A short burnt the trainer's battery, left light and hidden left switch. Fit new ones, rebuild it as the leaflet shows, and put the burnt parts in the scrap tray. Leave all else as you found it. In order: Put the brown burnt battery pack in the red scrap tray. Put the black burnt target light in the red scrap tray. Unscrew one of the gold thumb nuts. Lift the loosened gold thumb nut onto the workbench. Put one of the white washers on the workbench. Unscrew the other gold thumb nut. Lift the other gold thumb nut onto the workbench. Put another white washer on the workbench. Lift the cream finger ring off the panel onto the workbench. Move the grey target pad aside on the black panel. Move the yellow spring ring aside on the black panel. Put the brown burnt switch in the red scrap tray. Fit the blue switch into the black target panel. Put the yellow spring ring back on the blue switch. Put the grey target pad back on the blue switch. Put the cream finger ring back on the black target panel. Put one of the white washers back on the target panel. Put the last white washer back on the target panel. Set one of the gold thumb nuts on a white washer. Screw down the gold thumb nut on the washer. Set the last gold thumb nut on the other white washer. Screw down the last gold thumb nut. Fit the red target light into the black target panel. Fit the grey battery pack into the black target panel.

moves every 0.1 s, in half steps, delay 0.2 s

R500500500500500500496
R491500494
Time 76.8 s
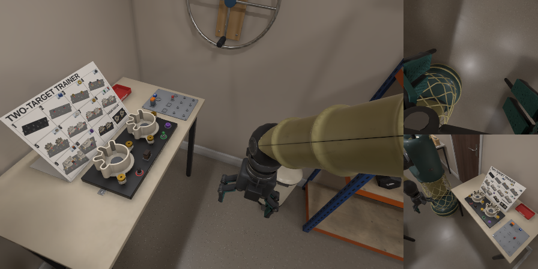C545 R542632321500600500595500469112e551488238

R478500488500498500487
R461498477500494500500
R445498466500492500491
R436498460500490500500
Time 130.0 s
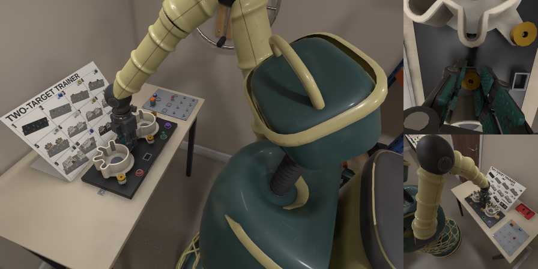C545 R441667399500600500584500445024e521519389

R500482500
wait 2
R500486500500496500500
R500488500500492500500
R500492500500488500500
R500494500500484500500
R500496500500482500500
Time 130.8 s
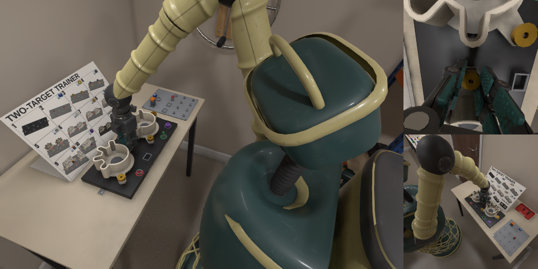C545 R441667399500600500585500447024e521519390

R500496500500482500500
R500496500500482500500
R500496500500482500500
R500496500500482500500
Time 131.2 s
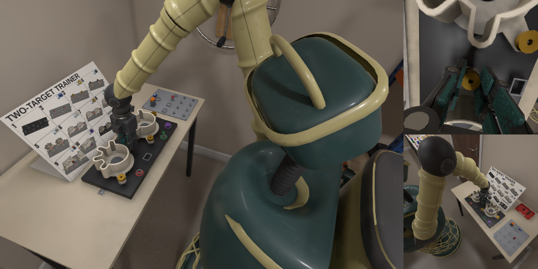C545 R441667399500600500591500458024e521519393

R500496500500484500500e506502521
R500496500500488500500
R500496500500492500500
hold
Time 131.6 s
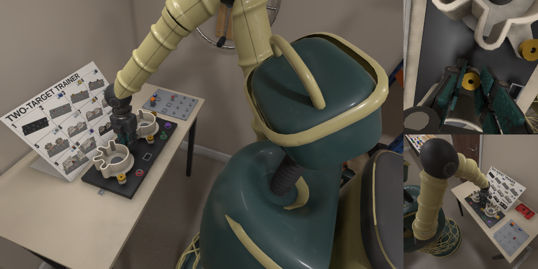C545 R441667399500600500595500470024e522520396

hold
R500496500500494500500
R498496500500486500500
R500496500500478500500
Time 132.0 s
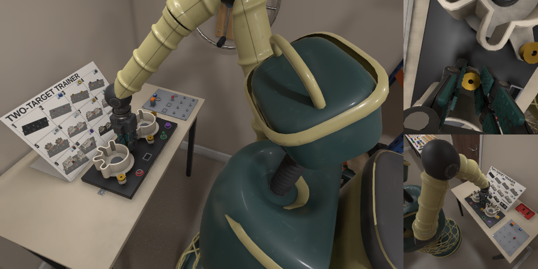C545 R441667399500600500596500473024e522520397

R500494500500472500500
R500494500500470500500
R500494500500470500500
R500494500500470500500
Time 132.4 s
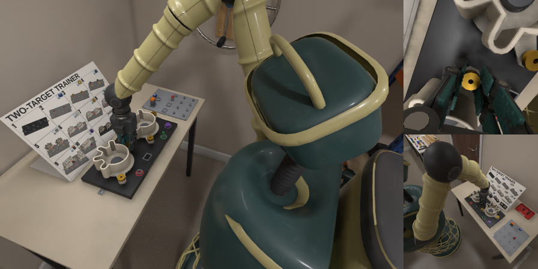C545 R441667399500600500599500488024e523521401

R500494500500472500500e510508532
R500494500500478500500
R500494500500486500500
hold
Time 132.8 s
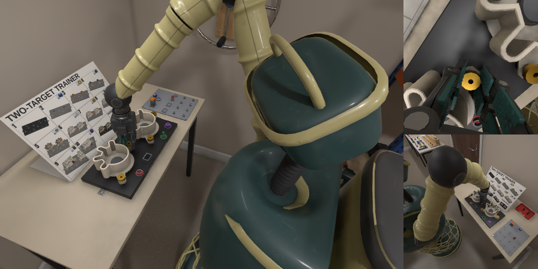C545 R441667399500600500599500510024e524522407

hold
R500494500500500500515
R500494500500500500509
R500496498
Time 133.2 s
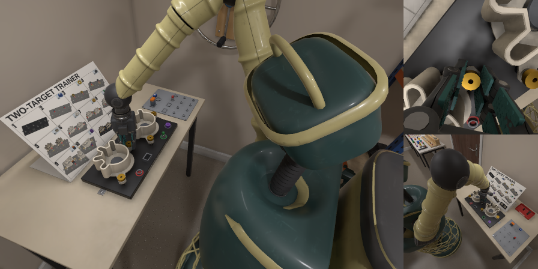C545 R441667399500600500599500517024e525523408

hold
hold
hold
hold
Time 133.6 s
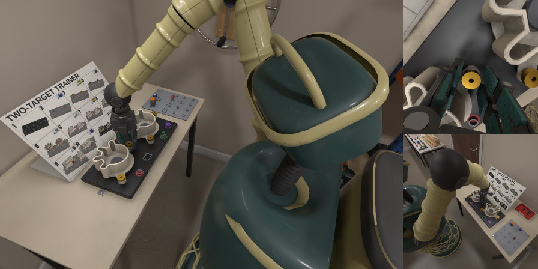C545 R441666399500600500599500517033e525523408

hold
R500498500500506500500
R500498500500514500500
R500498500500524500500
R500498500500532500500
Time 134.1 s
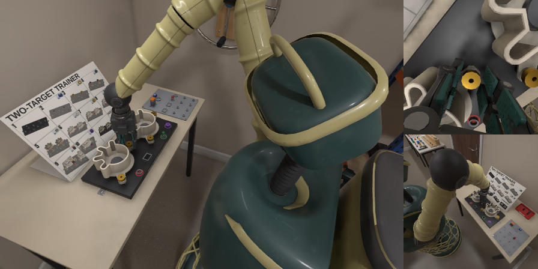C545 R441666399500600500599500515033e525523408

R500496500500534500500
R500496498500534500500
R498498500500534500500e494494475
R498500500500534500500
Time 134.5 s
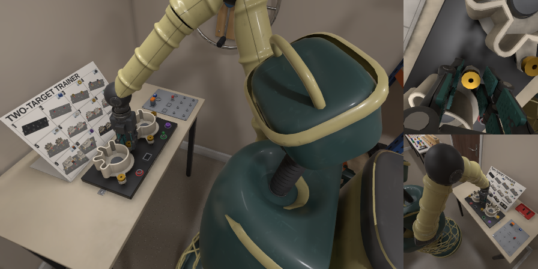C545 R441666399500600500600500493033e524521402

R500500500500534500500
R502498500500534500500
R500498498500534500500
R500500500500534500500e493496472
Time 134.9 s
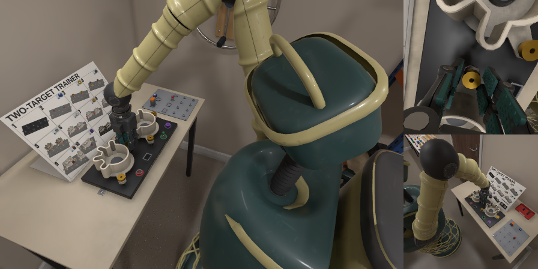C545 R441666399500600500594500467033e523520396

R500500500500534500500
R500500500500534500500
R500500500502536500500
R500498500502534500500e495498473
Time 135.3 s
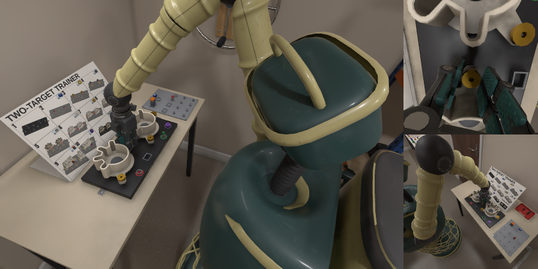C545 R441666399500600500582500443033e521518389

R500498498500524500500
R500500500498514500500
R500500500500506500500
hold
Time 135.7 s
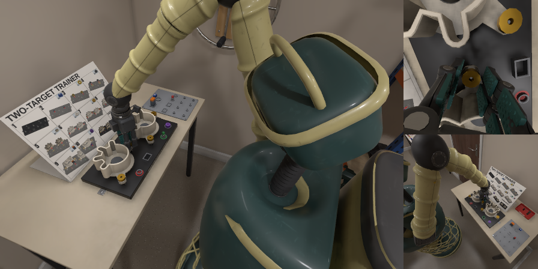C545 R441665399500600500566500425033e520518383

hold
hold
R500502500500500500467
hold
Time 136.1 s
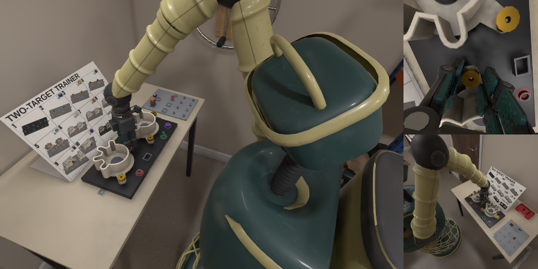C545 R441665399500600500564500423033e520518382

hold
hold
hold
hold
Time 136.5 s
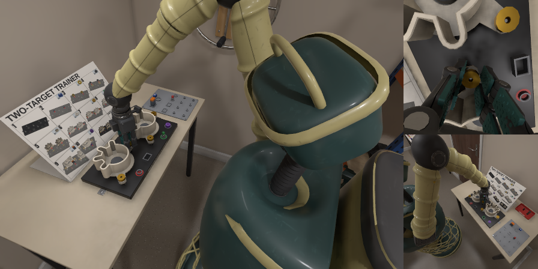C545 R441666399500600500564500423024e520518383

R498496500500488500500
R498494500500480500500
R500494500500486500500
R500494500500494500500
hold
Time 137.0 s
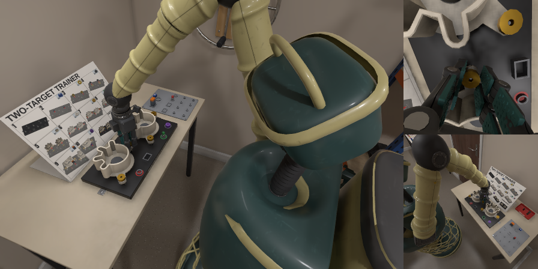C545 R441666399500600500570500428024e520518384

hold
R498494500500484500500
R498494500500466500500
R500494500500452500500
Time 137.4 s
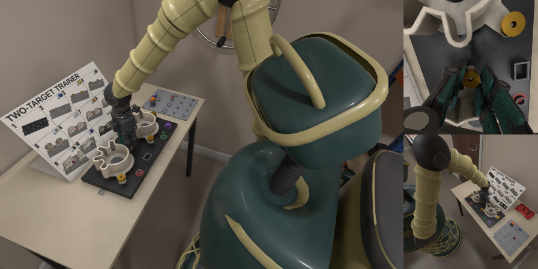C545 R441666399500600500571500430024e520518385

R500494500500440500500
R500494500500434500500e519508566
R500494500498434500500
R500494500498434500500
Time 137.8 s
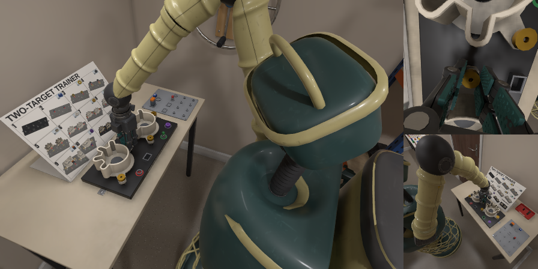C545 R441666399500600501591500459024e522519392

R498494500498434500500
R498494500500436500500
R498494500500438500500e515518562
R498494500498448500500
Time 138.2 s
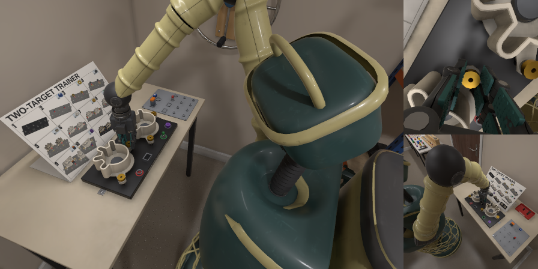C545 R441666399500600500600500509024e525522406

R498494500498460500500
R498494500500478502500
hold
hold
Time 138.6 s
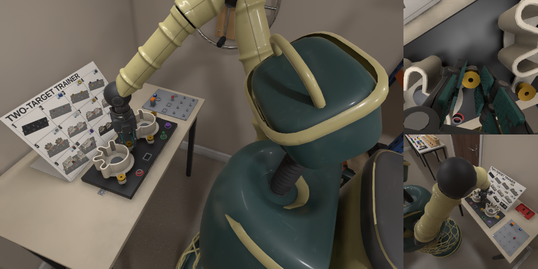C545 R441666399501600500588500547024e527525417

R498494500500480500500
R498494500500458500500
R498496500500440502500e513524553
R498496500500424502500
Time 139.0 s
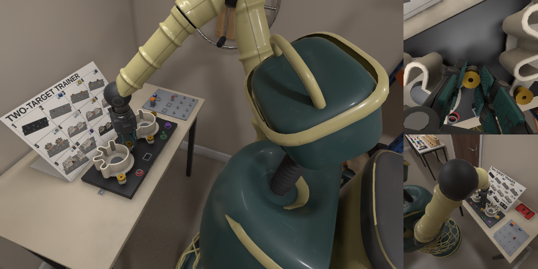C545 R441666399500600500583500555024e527526419

R498496500500418500500e514538570
R498496500498418500500
R498496500498416500500
R498496500498416502500e509542561
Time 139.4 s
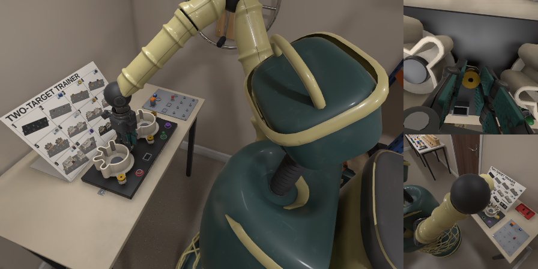C545 R441666399500600501543499590024e530533432

R498496500498416502500e509546561
R498496500500416500500
R498496500498416500500e507546552
R498496500498416500500
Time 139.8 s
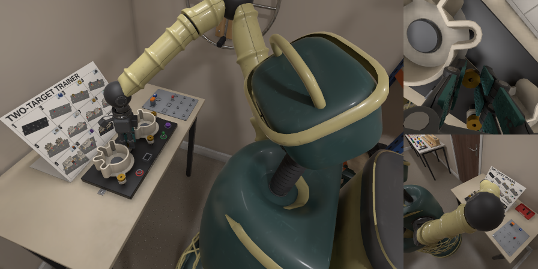C545 R441666399500600500480500598024e531542444

R498496500498416502500e506546546
R498496500498416502500
R498496500498416500500e503542539
R498496500500420500500
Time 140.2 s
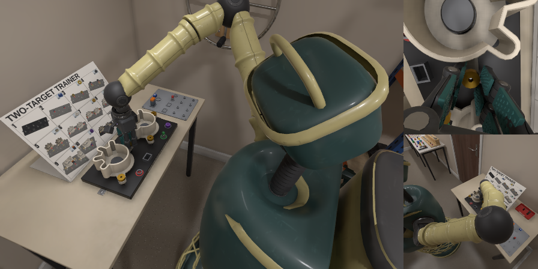C545 R441665399500600500425500566024e532551454

R498496500500432500500e501532527
R498496500500450500500
R498496500500472500500
hold
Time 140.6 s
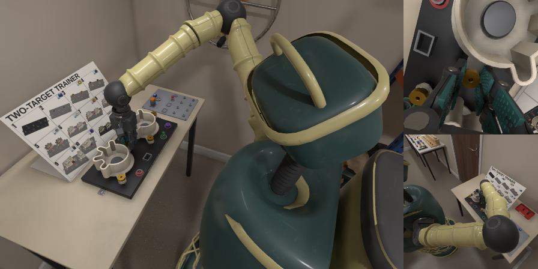C545 R441665399500600500401500513024e532560461

hold
R498492500
R498490500
hold
hold
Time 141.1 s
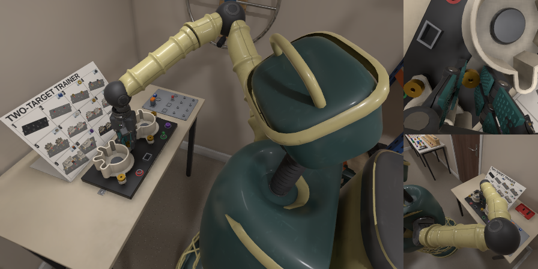C545 R441665399500600500400500500024e532561462

R498490500500480500500
R498490500500454500500e503520515
R498490500500434500500e504530521
R498490500500418500500e502532523
R498490500500410500500e500532522
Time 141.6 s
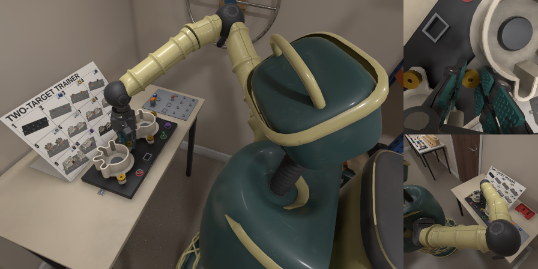C545 R441665399500600500403500477024e532563464

R498490500500410500500e502530521
R498490500500410500500e503530519
R498490500500408500500e499530516
R498490500500408500500e501528516
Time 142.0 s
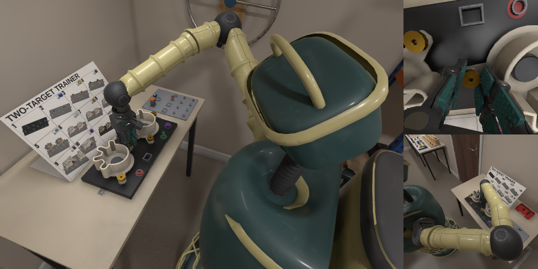C545 R441665399500600500439500421024e532571469

R498490500498410500500e501526514
R498490500498410500500e501526514
R498490500500412502500e500526512
R498490500500426502500e500520510
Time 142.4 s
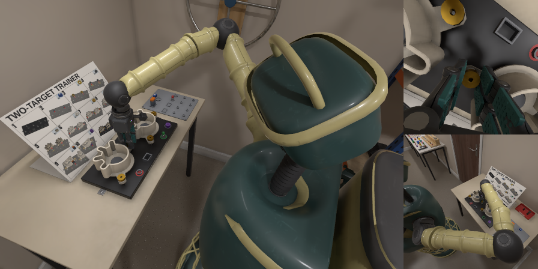C545 R441665399501600500504500400024e532578472

R498490500500446502500e501514506
R498490500500470500500
hold
hold
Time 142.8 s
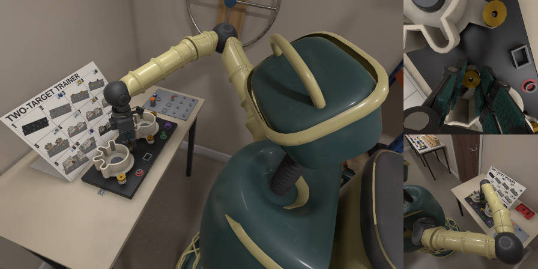C545 R441665399500600500551500414024e531583474

R498494500
R498498500500500502515
R498498500500500502506
hold
hold
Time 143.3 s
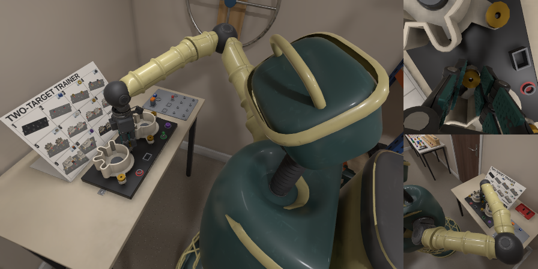C545 R441665399500600500553500415027e532583475

R501500496500504498500
R502500498500526498500
R500500498500552500500e501486494
R500498498500576500500
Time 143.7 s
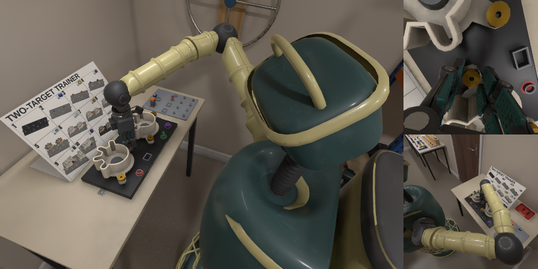C545 R441665399500600500552500414030e531583475

R500500500500592500500e502472488
R500500498500598500500
R500498498500600500500e503468484
R500498498500602500500
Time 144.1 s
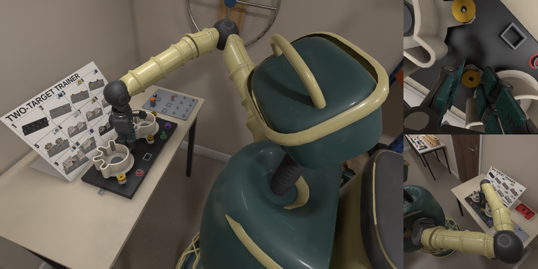C545 R441665399500600500500500400030e532578472

R500498500500602500500e503466482
R500498500500600500500
R500500500500600500500e502464478
R500500500502600500500
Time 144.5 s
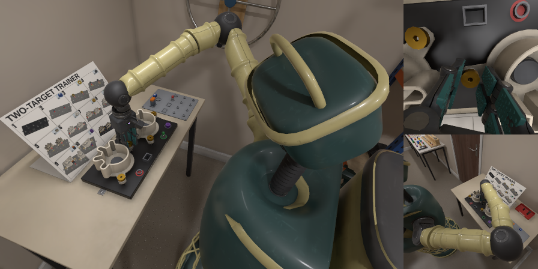C545 R441665399500600500429500429031e532571469

R500498498500600500500e499460471
R498498498500600500500
R500498500500600500500e500460467
R500498500500600500500
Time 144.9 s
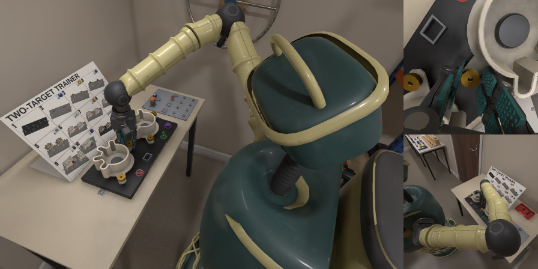C545 R441665399500600500400500498030e533562463

R500500498500600500500e497456461
R500498498500600500500
R500498500500600500500e496452453
R500498500500600500500
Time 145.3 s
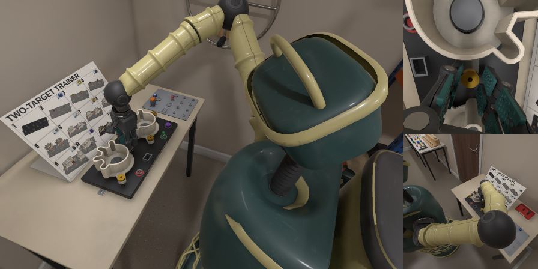C545 R441665399500600500427500569030e532552455

R498500500500602498500e492452442
R500500500500602498500
R500498500500600500500e492450433
R500498498500600500500
